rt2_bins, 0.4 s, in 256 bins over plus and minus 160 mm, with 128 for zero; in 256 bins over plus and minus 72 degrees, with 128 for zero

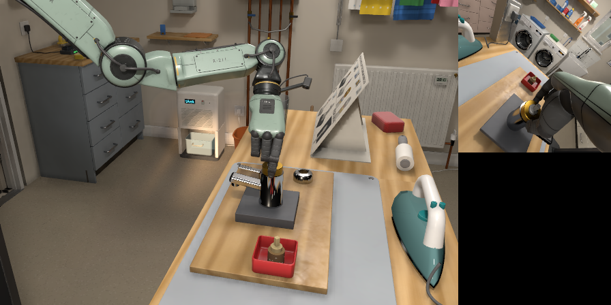R 679 -44 144, -1 0 -100, -17 -99 1, 25, tips 14 26 148, 20 86 150, 8 54 76, -13 52 67. Base. Camera 521 -963 607, 6 91 -42, 100 -6 0

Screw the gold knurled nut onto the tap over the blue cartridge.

0 127 128 128 128 128 119 233 130 128 128 127 129 128 128 128 128 128 128 128 128 128 128
